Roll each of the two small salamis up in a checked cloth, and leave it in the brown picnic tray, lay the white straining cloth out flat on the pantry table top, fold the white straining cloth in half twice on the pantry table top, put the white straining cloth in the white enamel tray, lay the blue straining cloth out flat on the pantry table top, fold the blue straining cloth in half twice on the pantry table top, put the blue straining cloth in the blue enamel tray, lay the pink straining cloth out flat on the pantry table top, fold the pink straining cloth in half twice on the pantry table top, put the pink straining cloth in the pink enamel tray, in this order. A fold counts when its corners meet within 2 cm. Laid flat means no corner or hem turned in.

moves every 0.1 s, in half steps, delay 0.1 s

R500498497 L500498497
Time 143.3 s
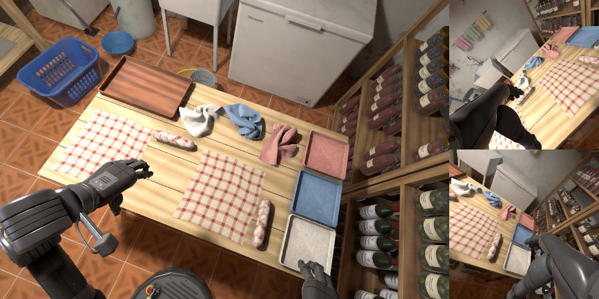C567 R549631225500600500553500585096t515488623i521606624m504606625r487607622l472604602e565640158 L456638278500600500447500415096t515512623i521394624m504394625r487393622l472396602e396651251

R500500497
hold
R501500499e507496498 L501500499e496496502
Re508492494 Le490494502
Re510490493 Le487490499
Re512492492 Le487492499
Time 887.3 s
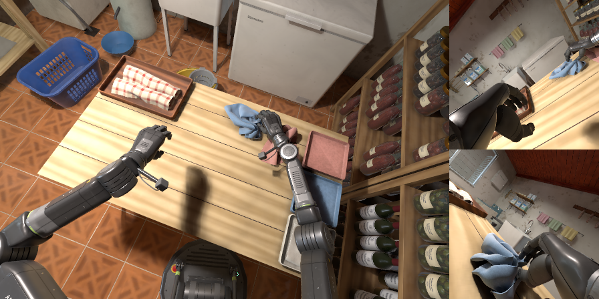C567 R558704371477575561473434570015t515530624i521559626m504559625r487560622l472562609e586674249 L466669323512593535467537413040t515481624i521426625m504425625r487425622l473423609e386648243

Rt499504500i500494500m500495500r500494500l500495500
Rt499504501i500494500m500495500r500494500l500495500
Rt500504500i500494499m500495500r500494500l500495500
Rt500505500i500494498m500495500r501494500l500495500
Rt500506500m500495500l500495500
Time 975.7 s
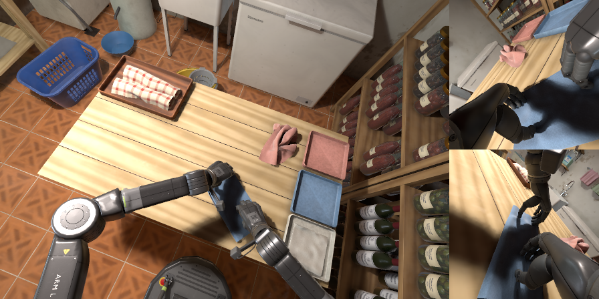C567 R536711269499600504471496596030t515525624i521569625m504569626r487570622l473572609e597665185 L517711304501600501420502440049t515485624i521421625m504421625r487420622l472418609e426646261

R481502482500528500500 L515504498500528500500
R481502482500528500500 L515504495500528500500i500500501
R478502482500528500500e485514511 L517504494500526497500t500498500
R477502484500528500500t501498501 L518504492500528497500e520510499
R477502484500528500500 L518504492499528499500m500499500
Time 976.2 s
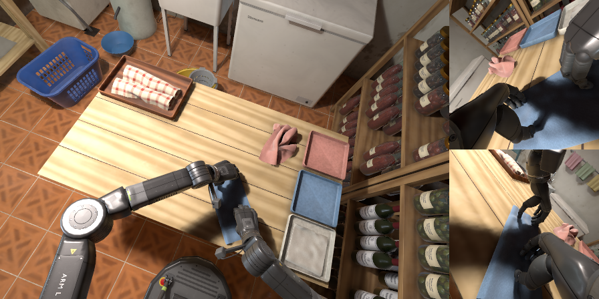C567 R532711266500600504494496600031t516524624i521569625m504569626r487570622l473572609e594669186 L521711304501600501408501460049t514485624i521421626m504421625r487420622l472418609e430648261

R477502484500526500500 L517504491500528500500
R480504484500526500500t500499500 L518506489500526500500t501498500
R480504484500526500500 L515506487500526500500
R478504482500528500500 L516506485499528499500
R477502484500526500500 L516506482499528499500
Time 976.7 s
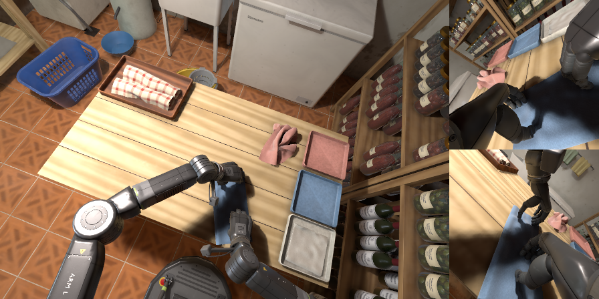C567 R527711263500600504517496598030t515525624i521569625m504569626r487570622l473572609e588673190 L525711303501600500402501483049t514485624i521421626m504421625r487420622l472418609e435650260

R477502487500526500500 L516506480499526499500t502498501m501500501
R477502487500526500500t502498501 L515506478500526500500
R475502485500528500500 L516506477500526500500t503498500
R478502485499526499500 L516506477499526499500
R478502485499526499500 L516506477499528499500m500499500
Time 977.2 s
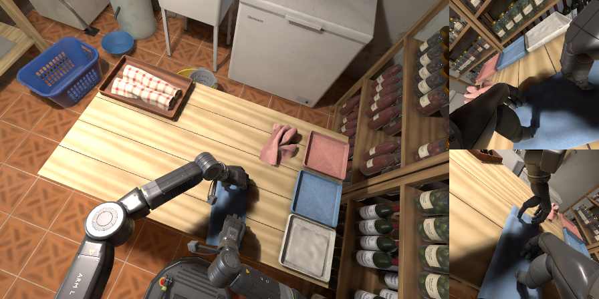C567 R521711259501600504540496592029t515525625i521569625m504569626r487570622l473572609e579677194 L529711299501600500400501505050t514486625i521421626m505421626r487420622l472418609e441652259

R480502487500524500500t501497500 L513506480499524499500t503498500
R483502489500518500500e475506512 L511506483497518500500
R490502493500510500500t501497500 L505506488499510501500m499499500
Lt502497500
R500502497
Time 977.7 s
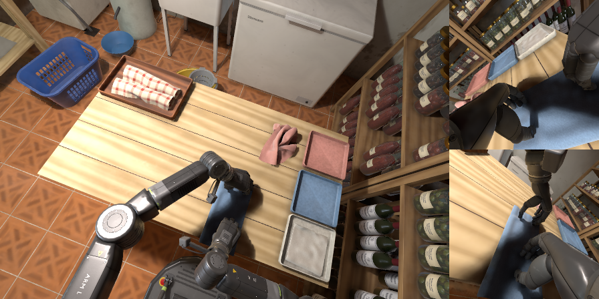C567 R517711258502600504553496585030t515524624i521569625m504569626r487570622l473572609e572679197 L532711296501600499402501520050t516486624i521421626m504421625r487420622l472418609e448653258

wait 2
R498502493 L497506492
R498502487 L497506486t501497500
R495502485 L494506483i500500499
R495502485 L494506483
R495502487t499497501 L495506487t502499500m501499500
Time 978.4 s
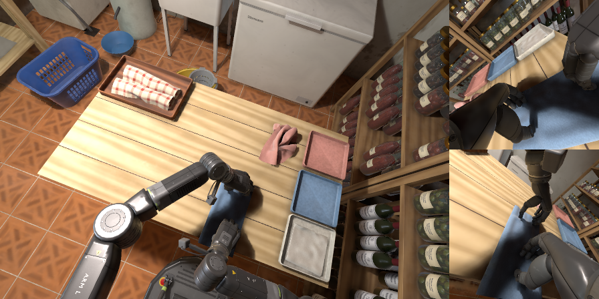C567 R517711256502600504553496585030t516524624i521569625m504569626r487570622l473572609e572680197 L532711294501600499402501520049t515485624i521421626m503421625r487420622l472418609e446653258

R498502493 L497506492t502500500
Lt502501500i500500501
hold
Lt502502500
Rt499497501
Rt498497500 Lt502503501
Lm500500501
Li500499500e501522493
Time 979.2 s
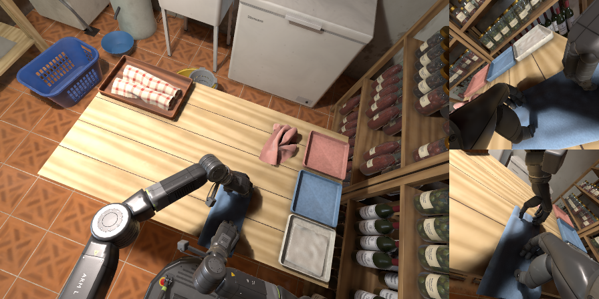C567 R516711255501600504553496585030t516525625i521569625m504569626r487570622l473572609e572680197 L531711293501600499402501520048t515484624i521421626m504420625r487420622l472418609e444654258

Lt502503500m500501500e504538487
Lt502503500e506544484
Le509540484
Le511540483
L497506497500500500500m499500500e512538481
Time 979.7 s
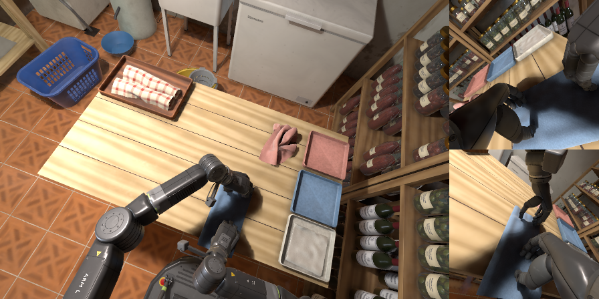C567 R516711255501600504553496585030t515524624i521569625m504569626r487570622l473572609e572680197 L531711293501600499402501521049t515485624i521421626m504421625r487420622l472418609e446661256

Le515536481
Rt498496501i500502500m500502500r500501500l500502500 Lt501500500i500502500m500502500r500502500l500501500e516534480
R501490496503498497500t499492501i500505500m500505500r500505500l500505500 L497494497499498499500t500499500i500501500m500501500r500506500l500506500
R503476494504494496500t499491500 L493482496498494496500t500490499i500505499m500503499
R504466490510490495500t500495500 L483470492500486492500t501482497i500509498m500504499r500505500l500505500
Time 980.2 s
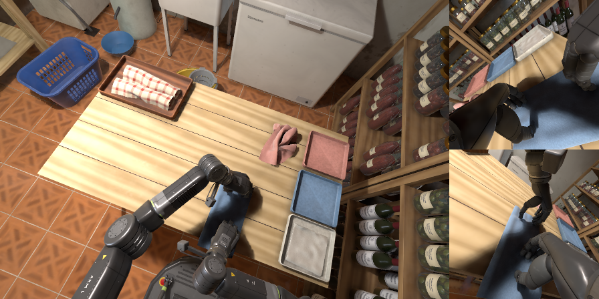C567 R516710255502600504552496585035t514521625i521571625m504571626r487572622l473574609e572680197 L531711293502600499402502520048t515485624i521422626m504422625r487422622l472420609e449668252

R505468483514488494500t501501500 L471464484501480487500t501479496i500511498m500506499r500503500l500503500
R508476477518486492500t501503500 L458470478501476484500t499504501i500499501m500500501r500499500l500499500e420546483
R512484475519484491500 L449476472501474482500i500496501m500500501e411550475
R513490474518484492500 L445482471501472482500
R515492475518484492500 L445482468502472483500i500499500
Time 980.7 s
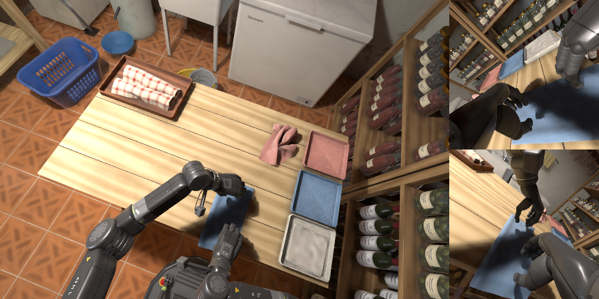C567 R518704251507598517542482589041t515518625i521574625m504574626r487575622l473577609e578678195 L523704289513599501401513503035t515476624i521427625m504425625r487425622l473423609e432677249

R515494475520486494500e537490474 L445482468502472483500
R514494473521486492500 L445482468501472482500
R514494473521486492500 L446484470501472482500
R514494473520484494500 L449486467502474483500
R513498474522486493500 L454492458505476480500
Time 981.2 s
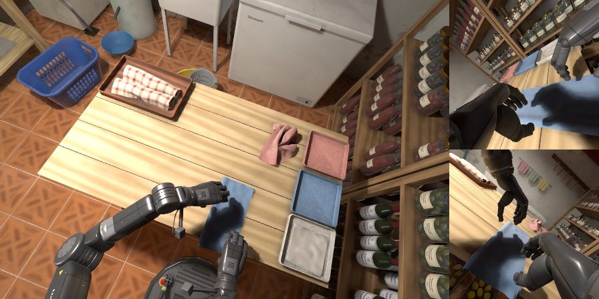C567 R522702246510593535528464589040t515519625i521574625m504574626r487575622l473577609e587676188 L510700282528596508407529478040t514481624i521426625m504425625r487425622l473423609e409685239

R512500473524486495500 L464498448510476477500
R510504471527486495500 L469504442513478474500
R512504473528488496500 L471504440514478473500
R512506473527488498500e528496455 L472504442513478474500
R512504473527486498500e531492455 L471504440513478474500
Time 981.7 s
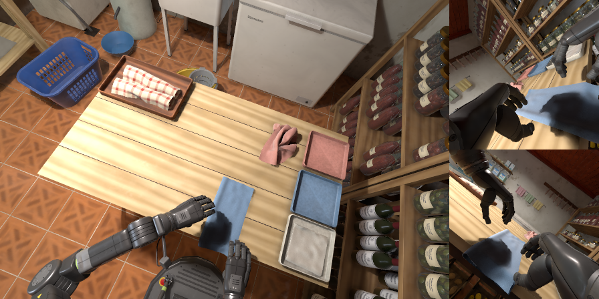C567 R525702240509583556515444581040t515519625i521574625m504574626r487575622l473577609e595676177 L501699270544587523421550464040t514481624i521426625m504425625r487425622l473423609e393694219

R512504475528486496500e527494456 L472506442515478475500
R512506475527486495500 L474508443515478475500
R508512477528488496500 L481514447516480474500
R502518477530490497500 L488526448520484472500
R498524479533490500500 L495536449522486474500
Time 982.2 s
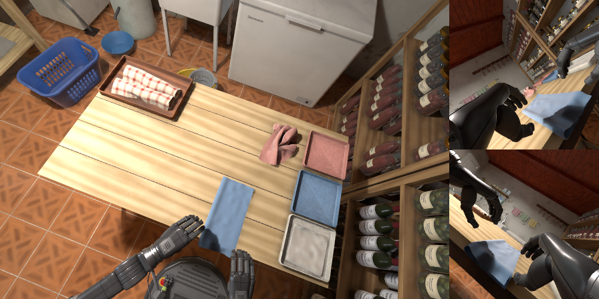C567 R527703234504566575504425566040t515519625i521574625m504574626r487575622l473577609e601675166 L494700256557570543443571459040t514481624i521426625m504425625r487425622l473423609e390704184

R496526480531490502500 L499540450523488475500
R496528483531490502500e490518491 L501540452523488475500
R497526486533492500500 L501542452524488474500
R491532495528494499500 L507544463522490476500
R485542508524496500500 L516548477518494481500
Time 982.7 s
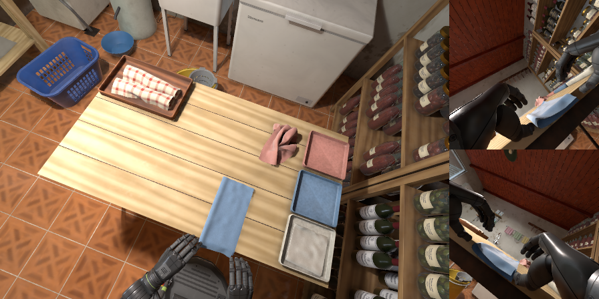C567 R526709229497543590499410543040t515519625i521574625m504574626r487575622l473577609e599680161 L493708243564545562466589470040t514481624i521426625m504425625r487425622l473423609e396703157

R484534529516498501500 L527536503511498488500
R489520544507500501500 L535522524505500494500
R493506546503500500500 L532508530
R497502535 L524502525
R499500518 L513500512499502499500
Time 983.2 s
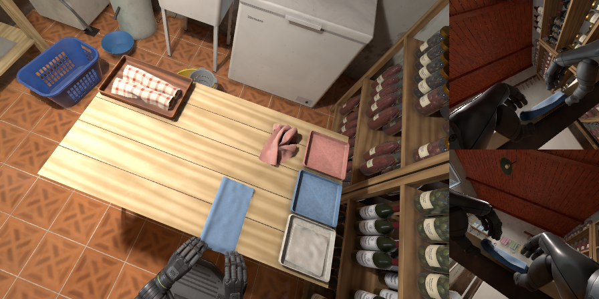C567 R523715236495531595499405531040t515519625i521574625m504574626r487575622l473577609e592686165 L500716244566533568476595478040t514481624i521426625m504425625r487425622l473423609e405707158

L506498505
L500500503500500500500
R500498503
L499500501
R500500503 L500498503
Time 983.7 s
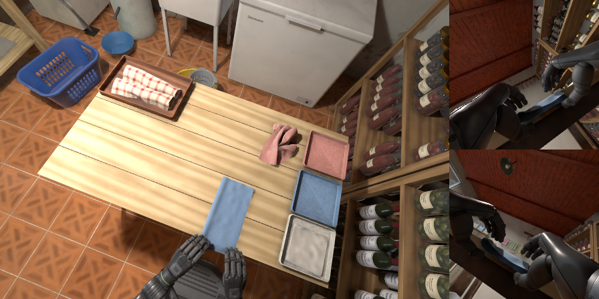C567 R523715238495531595499405530040t515519625i521574625m504574626r487575622l473577609e592686166 L502716245567532567476595478040t514481624i521426625m504425625r487425622l473423609e407708159

R499504499e497500506 L500498506
R494508497 L500496508
R492510500500498500500 L500496508
R489510503500494500500 L499494507
R489508506500492500500 L499492504
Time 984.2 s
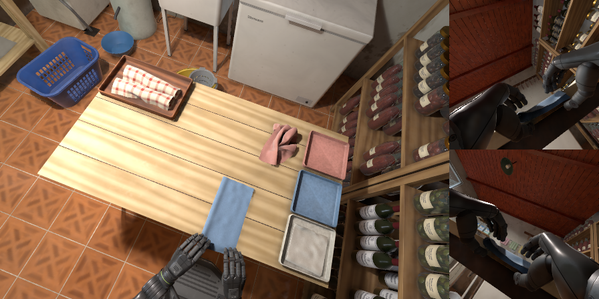C567 R522717238495530595499405530040t515519625i521574625m504574626r487575622l473577609e591687167 L502715246567532567476595478040t514481624i521426625m504425625r487425622l473423609e407708160

R488504510500492500500 L499490504
R486502512500490500500 L499490504
R488500513500490500500 L497490503
R489500515500490500500 L499490501
R489498515499492499500 L499492501
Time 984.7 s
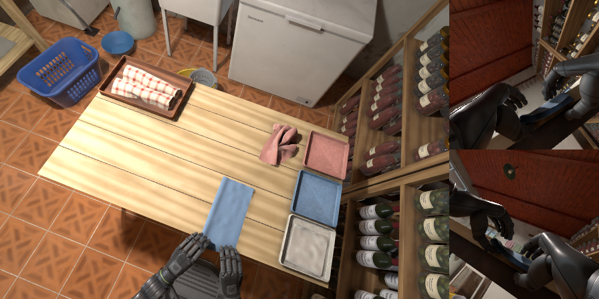C567 R519718240487530595496405530040t515519625i521574625m504574626r487575622l473577609e590686170 L501713247567532567476595478040t514481624i521426625m504425625r487425622l473423609e406708160

R491496513499492499500 L497492503
R492494512 L497494503
R496492507
R499492504
hold
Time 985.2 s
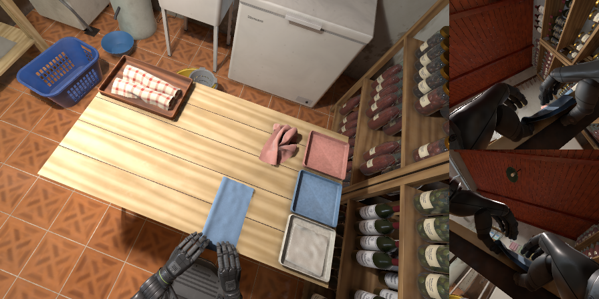C567 R516717242483531594494405530040t515519625i521574625m504574626r487575622l473577609e591685172 L501711247567532567476595478040t514481624i521426625m504425625r487425622l473423609e406708160

hold
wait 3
R500502503 L502500504
R499502504
hold
R500500503
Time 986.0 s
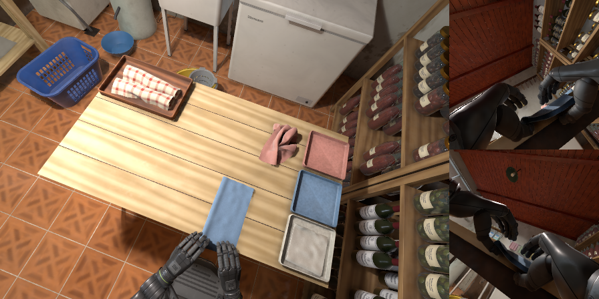C567 R516717243483531594494405530040t515519625i521574625m504574626r487575622l473577609e591685172 L501712247567533567476595478040t514481624i521426625m504425625r487425622l473423609e406708160

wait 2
Lt501495500i500503500m500504500r500504500l500503500
Lt501494500i500504500m500505500r500505500l500504500
Li500504500m500505500r500505500l500504500
Lt500495500i500504500m500505500r500505500l500504500
Lt500496500i500504500m500505500r500505500l500505500
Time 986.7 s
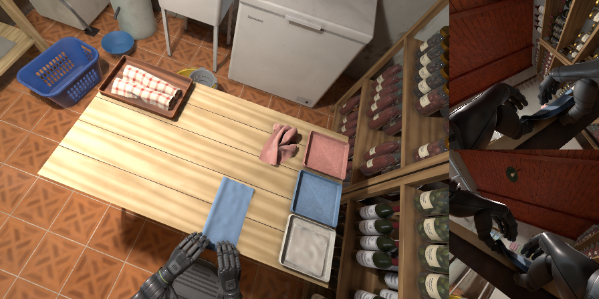C567 R516717243483531594494405530040t515519625i521574625m504574626r487575622l473577609e591685172 L501712247567532567476595478030t515475624i521430625m504430625r487430622l473427609e406708160

Lt500496500i500504500m500505500r500505500
Lt500496500i500504500m500505500r500505500l500505500
Lt500496500i500504500m500505500r500505500l500505500
Lt499495500i500504500m500505500r500505500l500505500
Lt499495500i500504500m500505500r500505500l500506500
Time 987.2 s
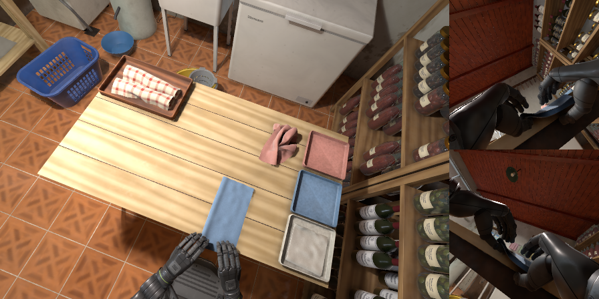C567 R516717243483531594494405530040t515519625i521574625m504574626r487575622l473577609e591685172 L501712247567533567476595478018t516470625i521436625m504438625r487438622l473434609e406708160

Lt499494500i500504500m500505500r500505500l500506500
L500500503t499493499i500504500m500505500r500505500l500506500
Lt499492499i500504500m500505500r500505500l500506500
Lt499492499i500504500m500506500r500505500l500506500
Lt499492499i500505500m500506500r500506500l500506500
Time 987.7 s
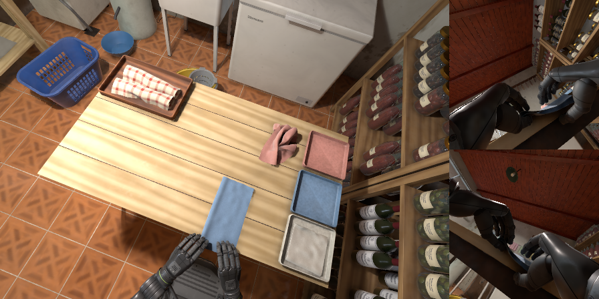C567 R516717243483531594494405530040t515519625i521574625m504574626r487575622l473577609e591685172 L501712247567533567476594478007t516466625i521442625m504446626r487445622l472443610e406708160

Lt499492499i500505500m500506500r500506500l500506500
Lt499490499i500505500m500505499r501505500l500505500
L502498504t499490499i500505500
Lt499489498i500506499
Lt499490498i500505499
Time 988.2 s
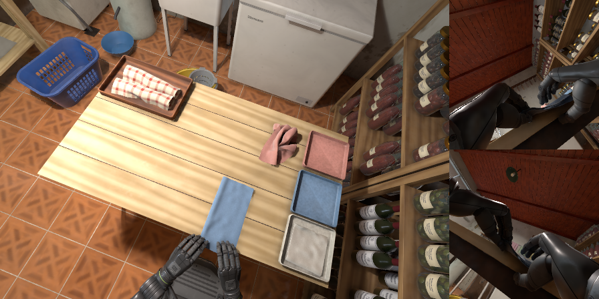C567 R516717243483531594494405530040t515519625i521574625m504574626r487575622l473577609e591685172 L501712247567533567476594478000t516464627i521447626m503451626r488452622l472451610e405708160

Lt500481495i499509497m501505498
L499500504t501474491i499512495m501507496
Lt502469489i499515494m501509496
hold
hold
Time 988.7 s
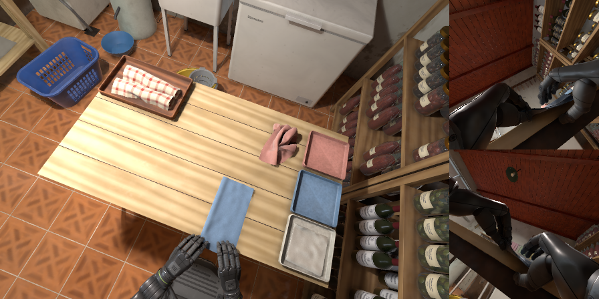C567 R516717243483531594494405530040t515519625i521574625m504574626r487575622l473577609e591685172 L501712247567533567476595478000t516462627i524448626m503450627r488453622l472451610e405708160

Lt501470489i495515494
hold
hold
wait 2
R500496500
R500494497
